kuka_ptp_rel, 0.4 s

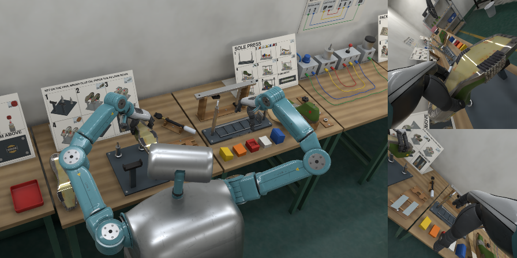R joints 54 126 -11 114 122 -72 13, 367 -433 310, 0 0 -100, 100 0 0, 96, tips 15 -12 123, 21 106 124, 4 106 125. L joints 114 11 -79 67 -68 72 147, 559 -49 205, 7 -1 -100, -1 100 -1, 52, tips 15 -12 125, 21 -78 125, 4 -79 125. Torso joints 205. Base. Camera -572 400 1433, 60 -38 -70, -45 -89 9

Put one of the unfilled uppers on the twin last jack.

L: PTP_REL {A1 -1.02, A2 -3.55, A3 -1.05, A4 -2.08, A5 -1.17, A6 -2.08, A7 0.53}
L: GRIP(36.8)
